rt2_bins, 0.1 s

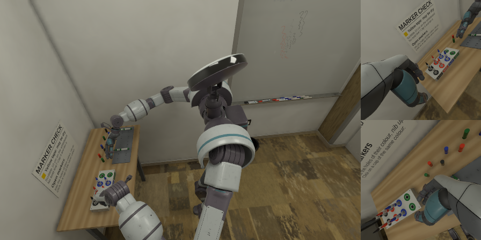R 701 -173 933, -9 91 -41, 53 -30 -79, 30, tips 22 33 153, 34 83 155, 10 84 155. L 581 227 1045, 0 0 -100, -94 34 0, 40, tips 21 -28 153, 34 -88 154, 9 -88 154. Base. Camera 189 689 2056, -1 -72 -69, -100 6 -5

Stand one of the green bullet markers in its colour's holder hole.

0 127 119 129 118 136 123 190 128 128 128 128 128 128 128 128 128 128 128 128 128 128 128 169 128 128 128 128 128 128 128 128 128 128 128 128
